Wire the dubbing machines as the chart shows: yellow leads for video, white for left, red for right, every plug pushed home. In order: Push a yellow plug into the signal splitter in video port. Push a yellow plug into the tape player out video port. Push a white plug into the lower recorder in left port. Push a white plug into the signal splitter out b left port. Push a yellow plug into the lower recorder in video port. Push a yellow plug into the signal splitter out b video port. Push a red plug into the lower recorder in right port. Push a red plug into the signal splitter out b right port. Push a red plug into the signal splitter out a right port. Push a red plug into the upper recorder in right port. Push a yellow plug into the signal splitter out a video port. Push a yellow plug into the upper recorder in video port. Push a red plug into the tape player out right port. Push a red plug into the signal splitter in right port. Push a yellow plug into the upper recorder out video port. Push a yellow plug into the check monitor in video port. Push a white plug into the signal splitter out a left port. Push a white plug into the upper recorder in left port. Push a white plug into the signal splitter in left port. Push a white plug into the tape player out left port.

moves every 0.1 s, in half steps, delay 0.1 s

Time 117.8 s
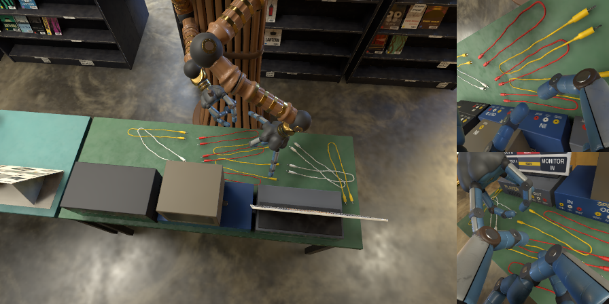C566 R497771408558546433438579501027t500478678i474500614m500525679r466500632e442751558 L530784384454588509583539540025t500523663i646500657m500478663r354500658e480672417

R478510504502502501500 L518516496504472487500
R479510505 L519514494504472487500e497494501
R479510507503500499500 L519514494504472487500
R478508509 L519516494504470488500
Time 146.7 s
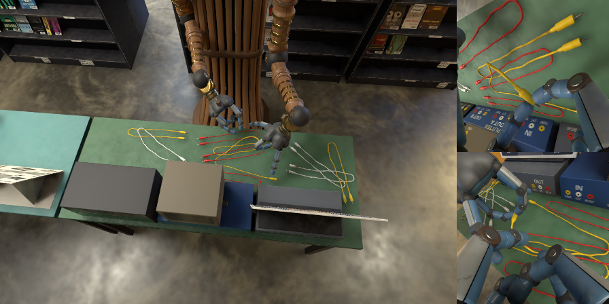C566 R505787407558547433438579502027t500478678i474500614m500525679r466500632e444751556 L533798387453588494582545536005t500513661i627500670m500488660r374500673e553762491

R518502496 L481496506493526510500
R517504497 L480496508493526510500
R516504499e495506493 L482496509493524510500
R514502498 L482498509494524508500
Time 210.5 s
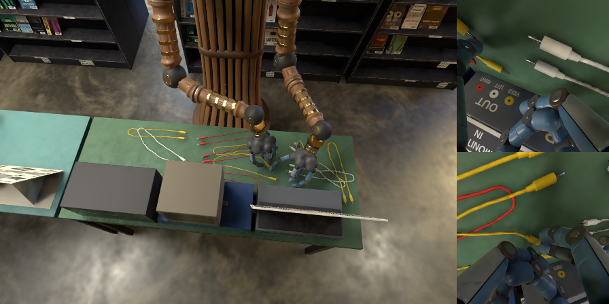C566 R540810375524590465552457426000t500517652i527500679m500476611r473500679e434748455 L567812350463576447553564555000t500486659i607499679m500524613r480500679e563761487

L496502503
Rt500502499
Rt500502499
Rt500502500 L499498502
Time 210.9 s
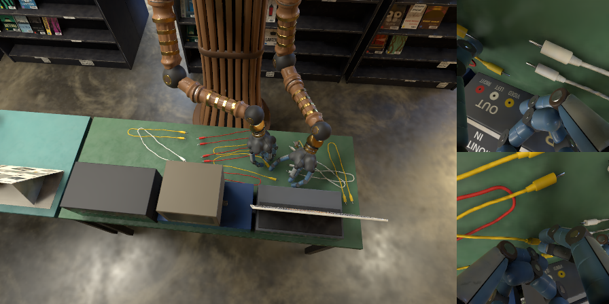C566 R540810375524590465552457426000t500517653i527500679m500476611r473500679e434748455 L567813350463576447553564555000t500486659i607499679m500524613r480500679e562761487

Rt500502500
Rt500503498
Rt500504495
R500502500
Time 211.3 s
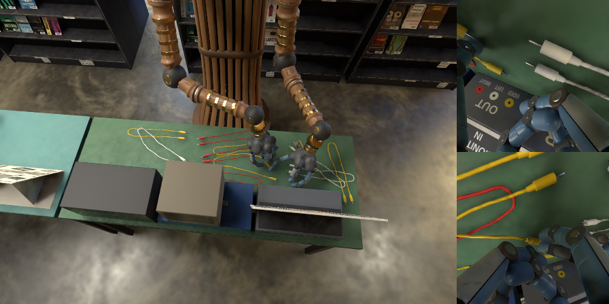C566 R540810375524590465552457426000t500515656i527500679m500476611r473500679e434748455 L567813350463576447553564555000t500486659i607499679m500524613r480500679e562761487

R504508497502496501500t500504495
R505512494504494502500t500503496
R504512493502496501500
R501510498502496501500
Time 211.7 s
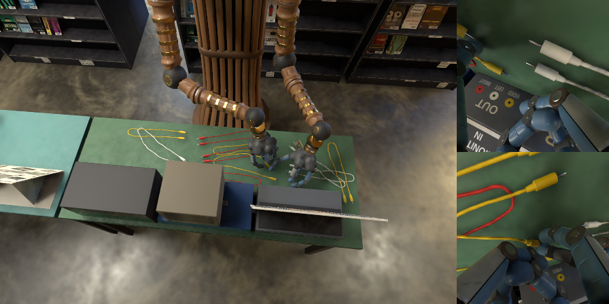C566 R541812374524591467554459426000t500517653i527500679m500476611r473500679e435747453 L567813350463576447553564555000t500486659i607499679m500524613r480500679e562761487

hold
Rt500502498
Rt500502499
hold
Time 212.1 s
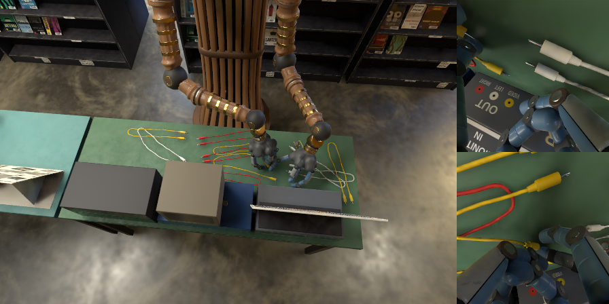C566 R541814374524591468555460427000t500517652i527500679m500476611r473500679e435747452 L567813350463576447553564555000t500486659i607499679m500524613r480500679e562761487

Rt500502500i493500500r507500500
hold
Rt500502500i493500500r507500500
Rt500503498i493500500r507500500
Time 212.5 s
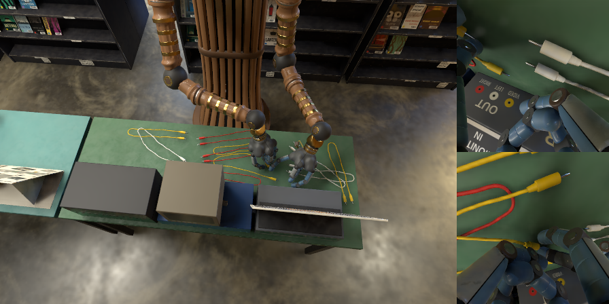C566 R541814374524591468555460427000t500516655i522500680m500476611r477500680e435747452 L567813350463576447553564555000t500486659i607499679m500524613r480500679e562761487

Rt500504495i493500499r507500499
Ri493500499r507500499
Rt500504494i493500499r507500499
Rr507500499
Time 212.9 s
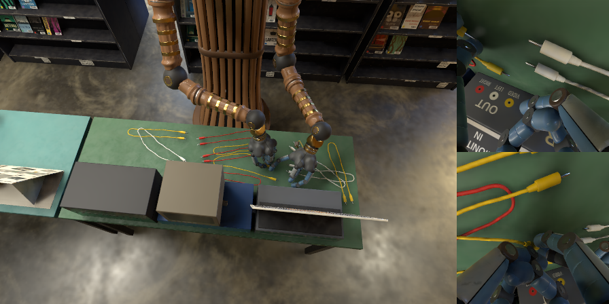C566 R541814374524591468555460427000t500516654i515500679m500476611r485500679e435747452 L567813350463576447553564555000t500486659i607499679m500524613r480500679e562761487

Ri493500499r507501499 Li501501501
Ri493500499r507501499 Li501502501
Rt500502498i491500497r509502497 Li501503501
Rt500502499i488500494r512502494 Li501504500
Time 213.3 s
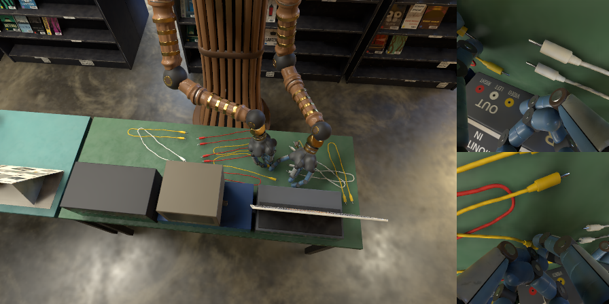C566 R541813374524591468555460427000t500517652i513500681m500476611r487500681e435747452 L567812350463576447553564555000t500486659i607499680m500524613r480500679e562761487

Li502504499
Rt500502499i489500494r510502494 L499498502i504504498
L502488501i505504496
L505476498i506503496
